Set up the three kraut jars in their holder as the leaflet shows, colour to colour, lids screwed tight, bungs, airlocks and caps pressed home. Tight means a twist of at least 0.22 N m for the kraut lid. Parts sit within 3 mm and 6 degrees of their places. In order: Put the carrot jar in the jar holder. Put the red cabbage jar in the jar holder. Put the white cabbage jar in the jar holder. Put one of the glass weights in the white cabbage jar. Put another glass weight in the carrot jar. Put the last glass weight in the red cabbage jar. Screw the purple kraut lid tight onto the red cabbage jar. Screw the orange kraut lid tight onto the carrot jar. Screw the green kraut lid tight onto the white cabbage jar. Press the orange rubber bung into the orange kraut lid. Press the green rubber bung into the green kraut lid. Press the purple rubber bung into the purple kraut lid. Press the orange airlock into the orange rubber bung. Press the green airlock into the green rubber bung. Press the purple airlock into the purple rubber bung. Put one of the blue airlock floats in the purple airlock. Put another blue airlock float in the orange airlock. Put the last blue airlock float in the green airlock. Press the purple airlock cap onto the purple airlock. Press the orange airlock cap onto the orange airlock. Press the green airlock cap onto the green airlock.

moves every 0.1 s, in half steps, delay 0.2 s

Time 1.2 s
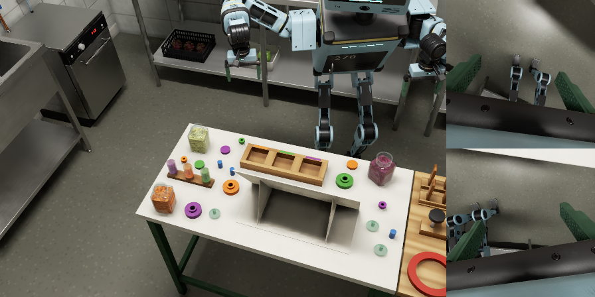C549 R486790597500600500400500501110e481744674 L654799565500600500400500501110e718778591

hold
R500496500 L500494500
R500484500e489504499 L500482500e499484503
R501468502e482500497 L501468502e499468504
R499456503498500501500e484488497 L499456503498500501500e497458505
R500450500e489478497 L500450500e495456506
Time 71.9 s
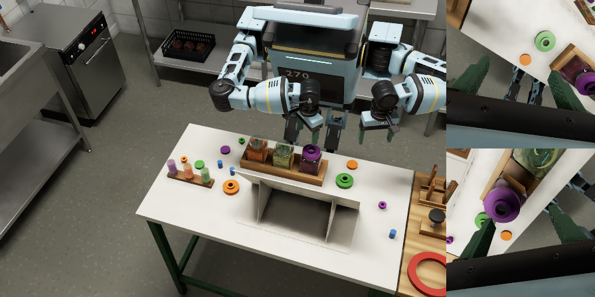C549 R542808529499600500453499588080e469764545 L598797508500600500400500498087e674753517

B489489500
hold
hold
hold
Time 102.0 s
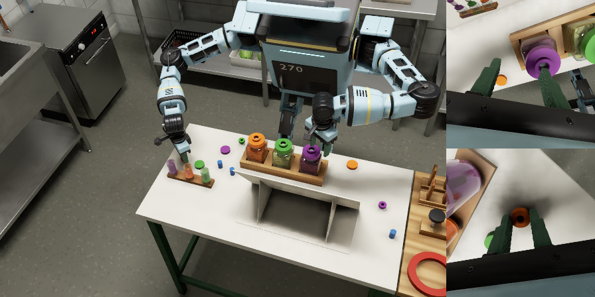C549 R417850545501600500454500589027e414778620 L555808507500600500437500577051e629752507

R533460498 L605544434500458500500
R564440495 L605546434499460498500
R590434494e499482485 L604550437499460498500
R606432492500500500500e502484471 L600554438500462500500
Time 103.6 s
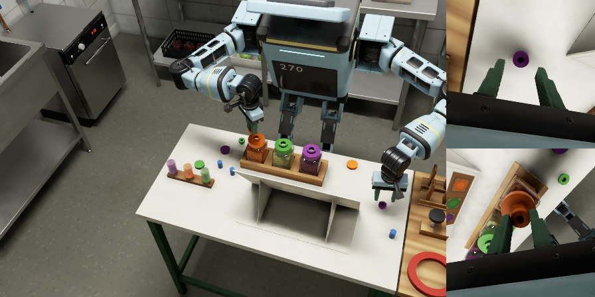C549 R494807539500600500454500589027e429766582 L607841474500600500402500518046e663765523

hold
R500500500
R500502500
R500518500
R498534501
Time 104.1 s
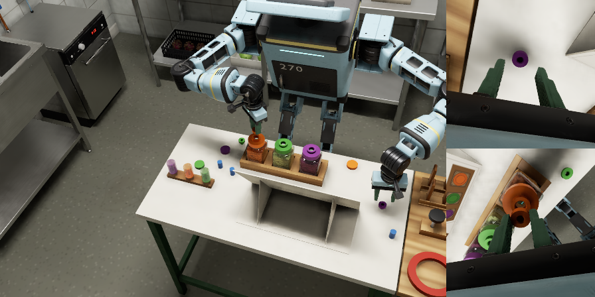C549 R496807539500600500454500589027e431766579 L607841474500600500402500518046e663764523

R498536501
R500528500
R500524500
R499522503
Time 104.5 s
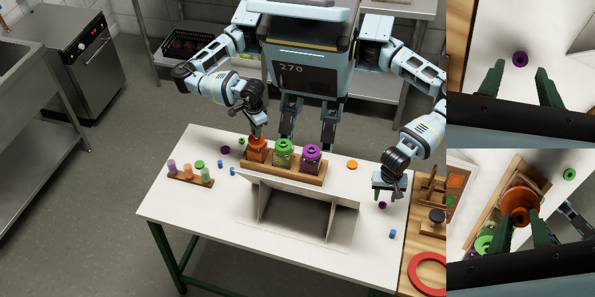C549 R495813539500600500454500589027e431769580 L607841474500600500402500518046e663764523

R498512501
hold
hold
hold
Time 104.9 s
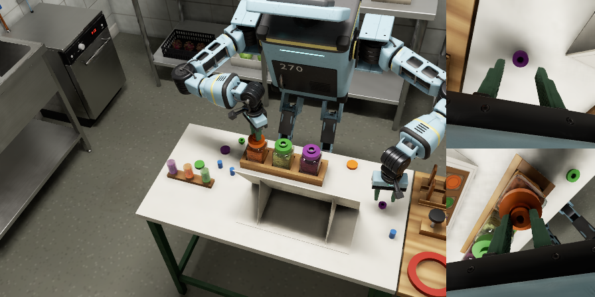C549 R496816539501600499454501589027e431771581 L607840474500600500402500518046e663764523

R499504503
R499498503
R499496503
hold
hold
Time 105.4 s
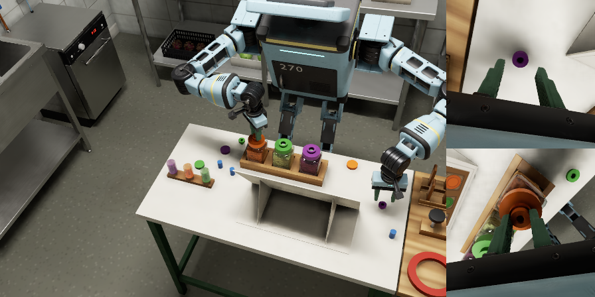C549 R495816539501600499454501589027e431771581 L607841474500600500402500518046e663765523

hold
R499496503503500501515
R499496503503500501512
hold
R500500500
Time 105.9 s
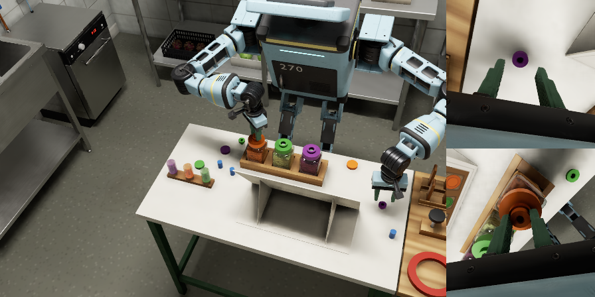C549 R495816539500600500454500589035e431771581 L607840474500600500402500518046e663764523

R499500498
R499488498
R499476503500498500500
R488470524500490500500
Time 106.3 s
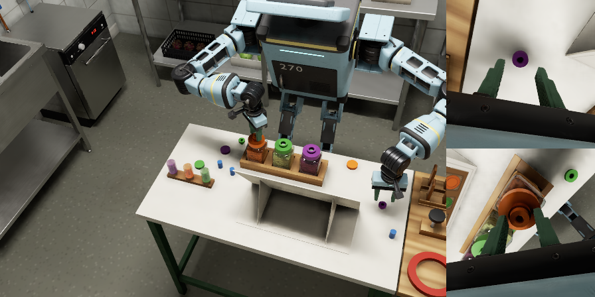C549 R495815539500600500454500589039e431771581 L607841474500600500402500518046e663764523

R471468547500478500507
R456474570500466500500
R449488584500458500500
R453512578500458500500e452496582 L500500500
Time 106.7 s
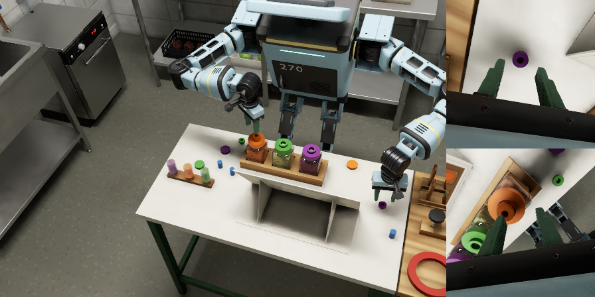C549 R491809547500600500443500582046e427768584 L607841474500600500402500518046e663764523

R463536559500462500500
R475560542503460501500
R481580529503458501500
R486598518500456500500
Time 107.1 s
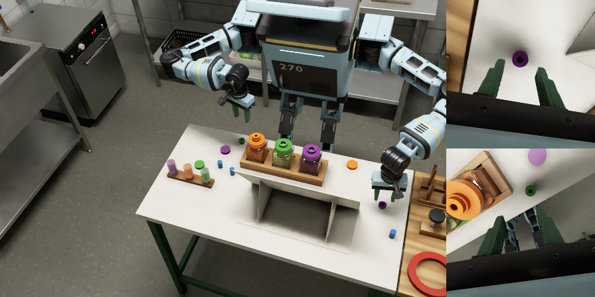C549 R482813562500600499421500561046e417767601 L607841474500600500402500518046e663765523

R492604512500456500500
R497588508500466500500
R499564503500478500500
R498534501498488501500
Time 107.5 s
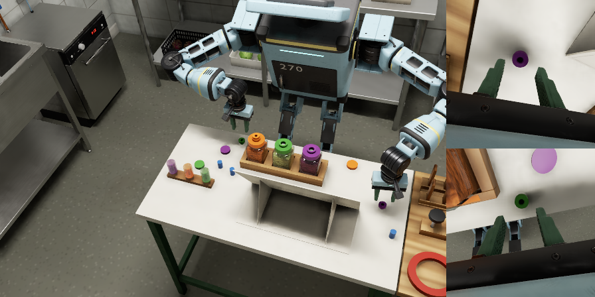C549 R479834566500600500405500532046e416776610 L607841474500600500402500518046e663765523

hold
R501500502500500500500
hold
R500502500
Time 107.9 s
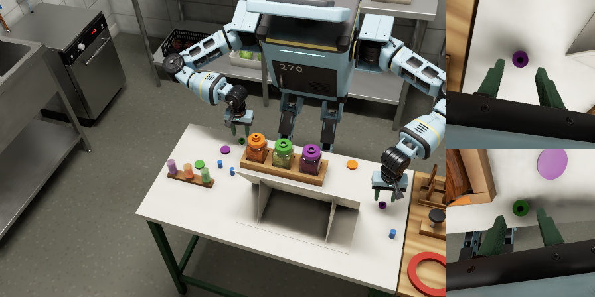C549 R479841566500600500403500525046e417780611 L607840474500600500402500518046e663764523

R501522502e502502499
R501542504
R501542502
R500534500500502500471
R502518499
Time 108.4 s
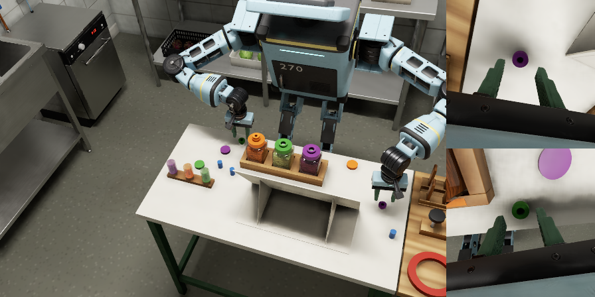C549 R479845566500600500403500525046e417781611 L607840474500600500402500518046e663764523

R500506500
hold
R500498500
R500490500
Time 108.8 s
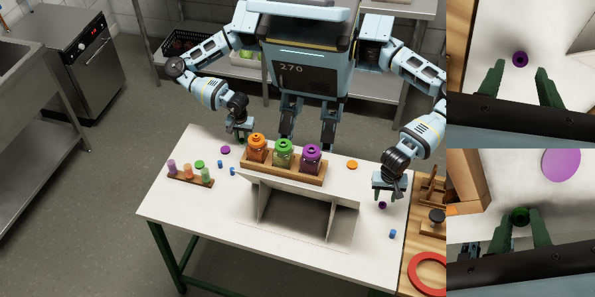C549 R479850566500600500403500526027e418784611 L607841474500600500402500518046e663764523

R502476499
R504442499
R506408498
R513388489e495450470
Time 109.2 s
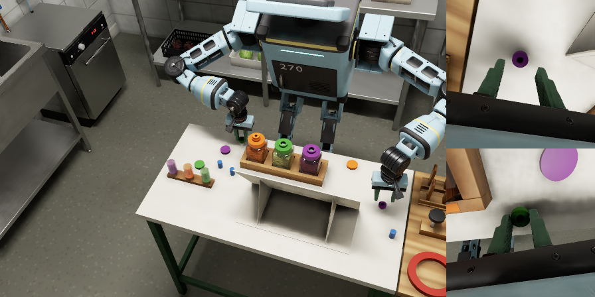C549 R479848566500600500403500526027e417783611 L607841474500600500402500518046e663764523

R522384479e506448448
R534394470e516456436
R543410462e527462425
R556430451e541470411
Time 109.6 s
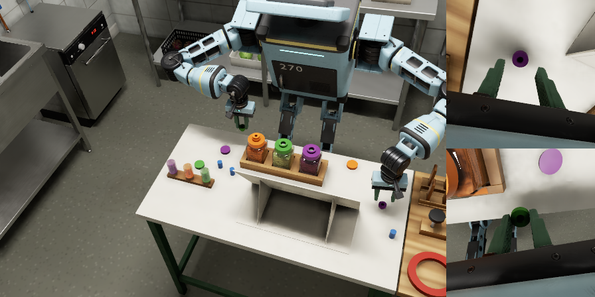C549 R482824564500600499403500526027e417773605 L607841474500600500402500518046e663765523

R568450442e554478406
R582468430e571486400
R591486420e582490402
R593498419
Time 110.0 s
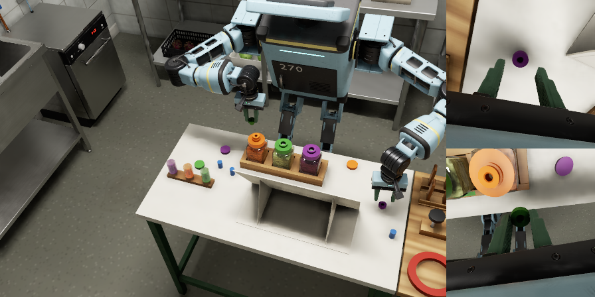C549 R494808554500600500403500526027e426766586 L607841474500600500402500518046e663765523

R590500421
R573504433
R552508452
R525506475
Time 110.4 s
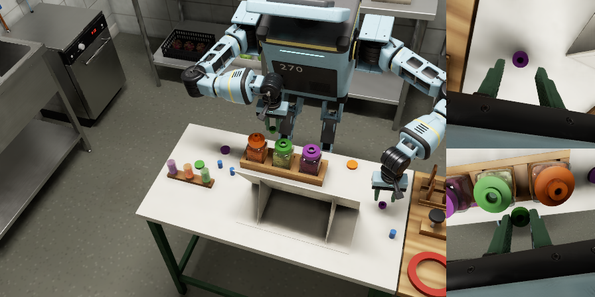C549 R514806536499600501403499526027e445765566 L607841474500600500402500518046e663765523

R505504492
hold
hold
R500518500
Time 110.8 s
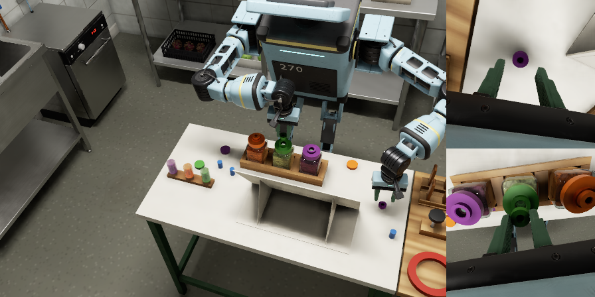C549 R521807530500600500403500526027e452765562 L607841474500600500402500518046e663765523

R498532501
R498534501
R500528500
R500524500
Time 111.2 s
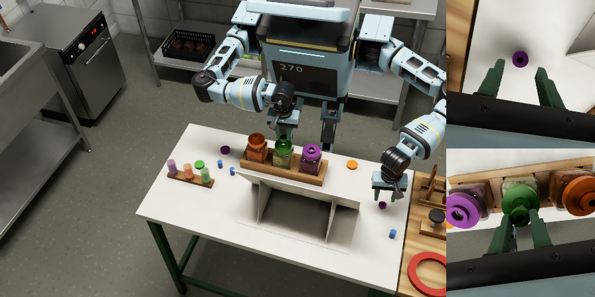C549 R521811530500600500403500526027e452767562 L607841474500600500402500518046e663765523

R500520500
R500512500
hold
hold
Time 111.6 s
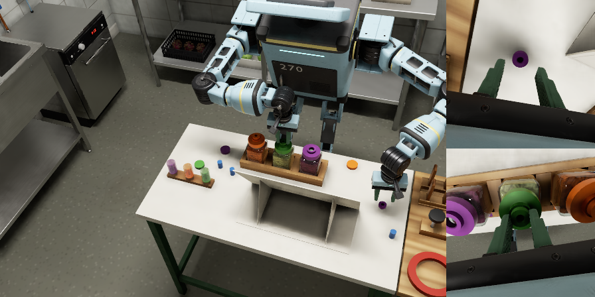C549 R521816530500600500403500526027e452770563 L607840474500600500402500518046e663765523

R500504500
R500500500
R500498500
R500498500499500498500
hold
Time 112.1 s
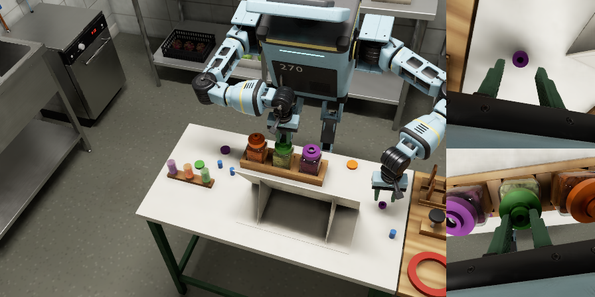C549 R521816530500600500403500526027e452770562 L607841474500600500402500518046e663765523

hold
hold
R500496500
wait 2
R502496499500500500514
R502496499500500500512
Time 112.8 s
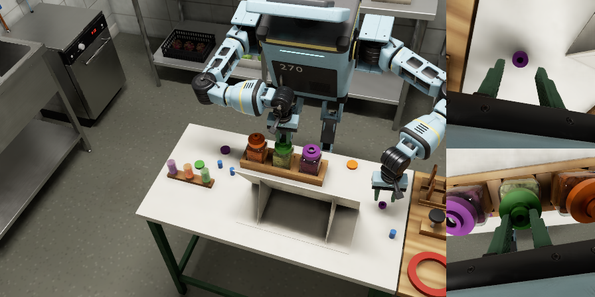C549 R521816530500600500403500526027e452770563 L607841474500600500402500518046e663765523

hold
hold
R498496501 L500512500
R498486501 L501532502
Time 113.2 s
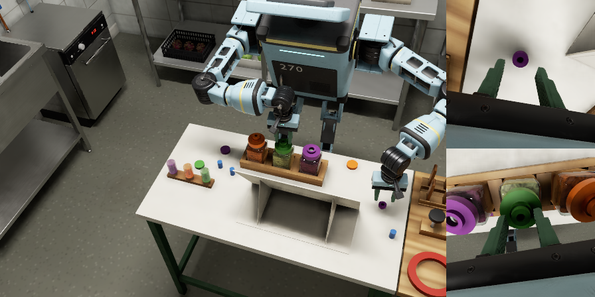C549 R521815529500600500403500526039e452769562 L607841474500600500402500518046e663765523

R482478498500498500500 L501542502
R454476496500494500500e465480520 L501540502
R421482494500490500505e443480537 L500526500500498500471
R391492490500486500500 L500510500
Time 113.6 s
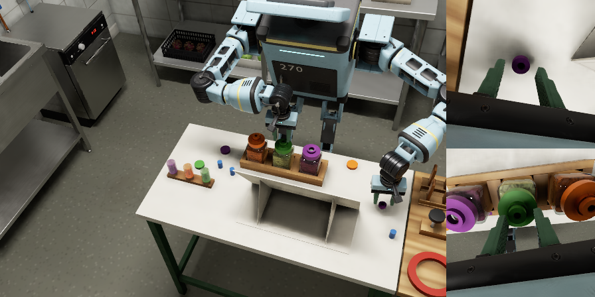C549 R518812529500600500403500524039e451768563 L607847474500600500402500518046e662767522

R374502488502482499504
R367506489502480499500
R369508488500478500504 L500500500
R372508489499478503500
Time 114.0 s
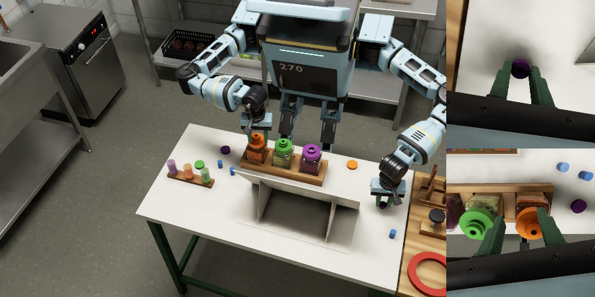C549 R493810527501600500401501513048e436766574 L607850474500600500401500517027e661768522

R371510487499478503500e456492558 L500494500
R371510487500478500500e464492552 L500486500
R371514487500478500504e472496545 L485468510
R371518487500480500500 L461448528
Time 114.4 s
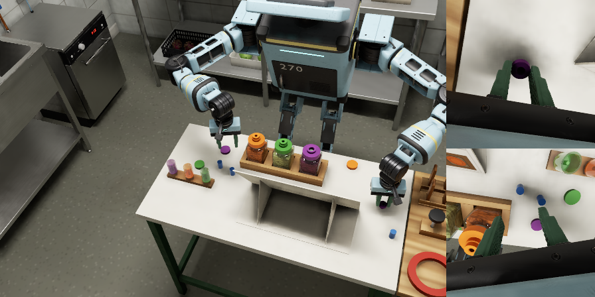C549 R465812525500600500400500496052e424765588 L607849474500600500401500517027e661768522

R376528490501480502500 L440438544e492476490
R384538489499482503500 L423432555
R408548490498486501500 L414432561
R442552494498490501500 L414434561
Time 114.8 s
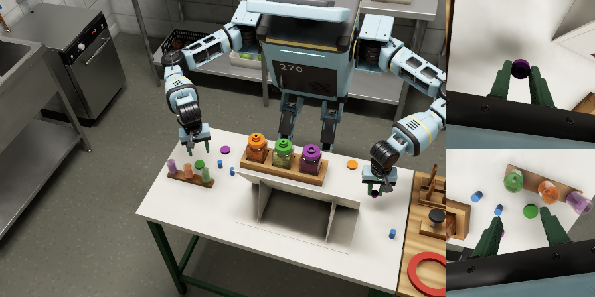C549 R437817522501600501402501480056e419766596 L597837482500600500401500517027e661764522

R473542496501494502500 L413436563
R493520498501496502500 L412438566e445474468
L410438567e433470466
R500500500 L409440569e421472466
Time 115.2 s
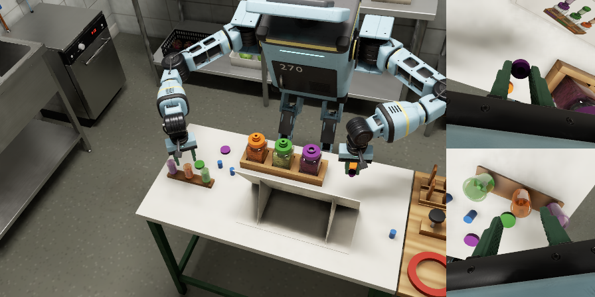C549 R425827521501600501403501474056e419769598 L578822496500600500401500517027e653760516

L407444570e415472468
L408448567
L422464558
L443488541
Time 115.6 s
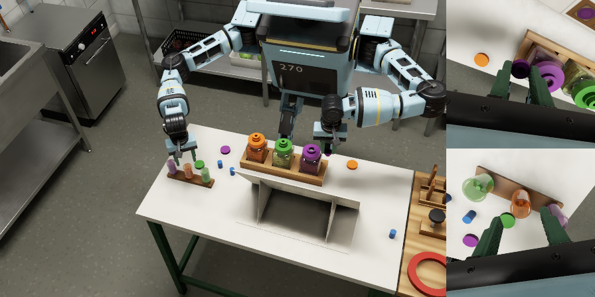C549 R425827521500600500404500473056e419769598 L557810511500600500401500517027e637753509

L468504523
L488504509
hold
hold
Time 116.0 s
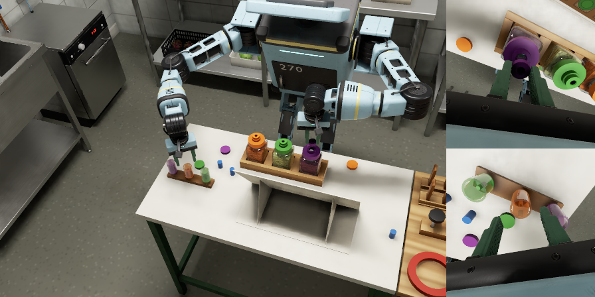C549 R425827521500600500404500473056e419770598 L547807519500600500401500517027e623751506

L500500500
L500510500
L500528500
L498536501
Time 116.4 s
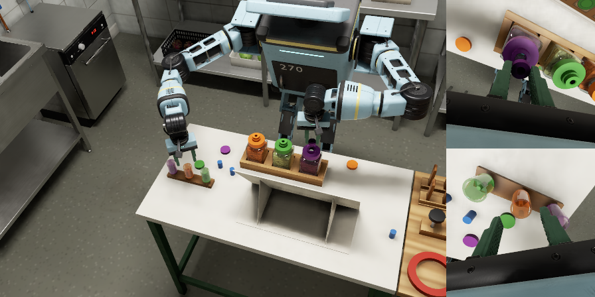C549 R425827521500600500404500473056e419770598 L547807519500600500401500517027e623751506

L498532501
L500526500
L501522502
L500518500
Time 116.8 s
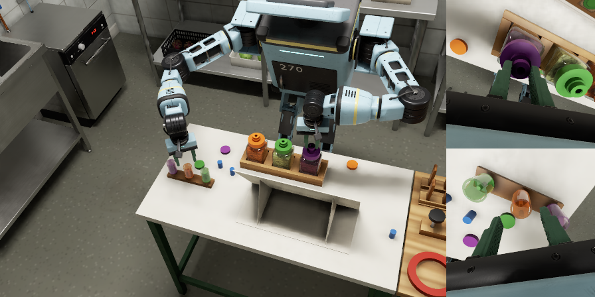C549 R425827521500600500404500473056e419770598 L547814519500600500401500517027e622755505

hold
hold
R499502498
hold
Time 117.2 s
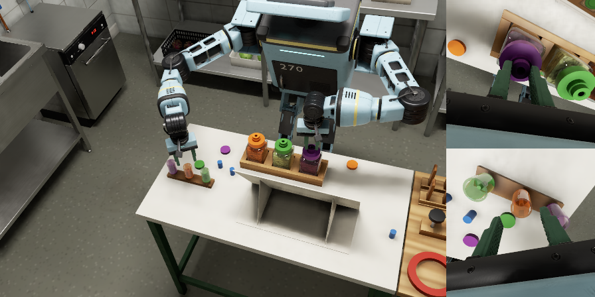C549 R425827521500600500404500473056e419770598 L547815519499600500402499517027e622756506

L500508500499500498500
L500502500
L500500500
hold
hold
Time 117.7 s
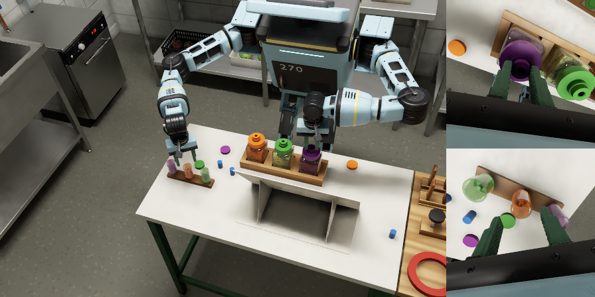C549 R425827521500600500404500473056e419770598 L547815519500600500402500517027e622756505

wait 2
L499498498
L499496498
hold
L500496500
hold
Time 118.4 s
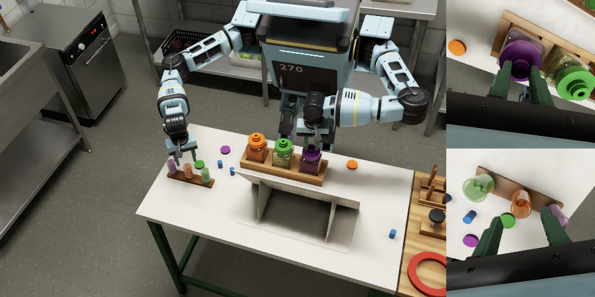C549 R425827521500600500404500473056e419770598 L547815519500600500402500517027e622756505

hold
L500496500500500500515
L500496500500500500513
hold
hold
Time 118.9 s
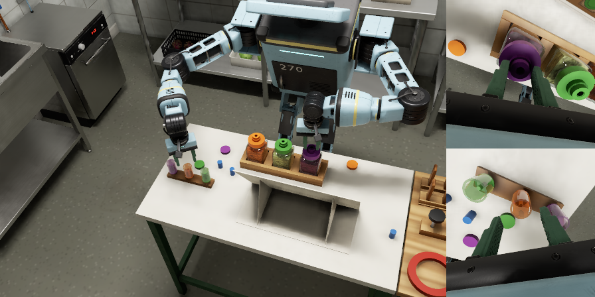C549 R425827521500600500404500473056e419770598 L546815519500600500402500517040e622756505

R500514500 L500496500
R499536498 L500486500
R499552496e505514496 L512478487500498500500e514482503
R499556496 L533474462500492500500e540480508
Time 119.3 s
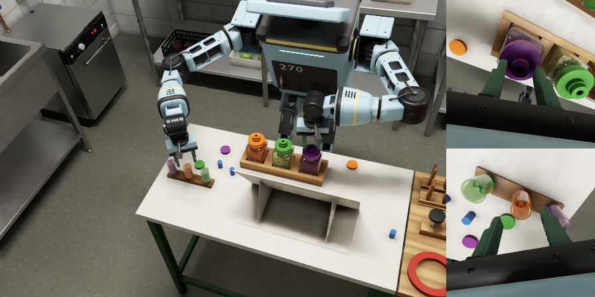C549 R425829521500600500404500473056e419770598 L547814519500600500402500517040e622755505

R500550500 L556480434500484500500
R500542500 L575498409500480500500
R500526500498500501470 L585514399500476500500
R500510500 L587520398499472498500
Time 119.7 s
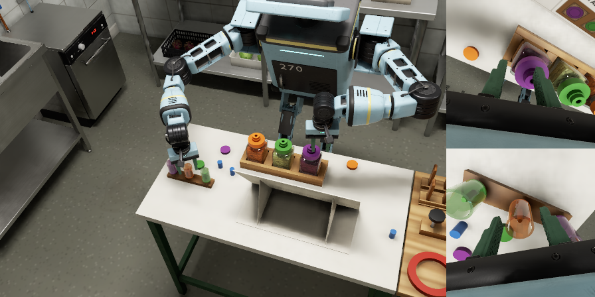C549 R425841521500600501404500473056e421774597 L555809508500600500400500509040e630752507

L585522399499470498500e553508520
L583526398500470500500e541506518
L582528396500470500500
L582530396499470498500
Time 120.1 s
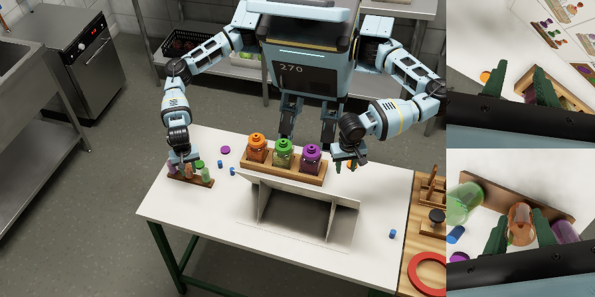C549 R425843521500600500404500473035e421775597 L574814486500600500401500487040e645755512

R500492500 L582536400499472498500
R500474500 L582538400498472501500
R514450503 L579546403498472501500
R538428509 L572558408497474499500
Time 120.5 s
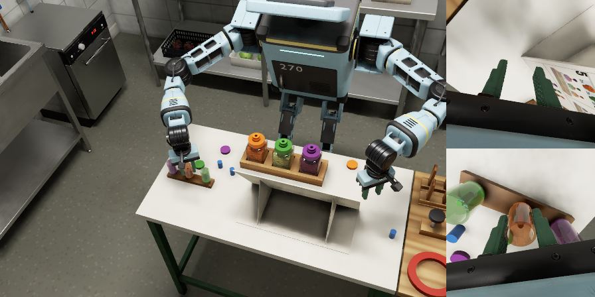C549 R425841521500600500404500473035e421775597 L593821463500600501406501466040e649758514

R562420517 L556562427497480499500
R584424524 L536562454497486499500
R599432529 L517546476497492499500
R608436529e502476489
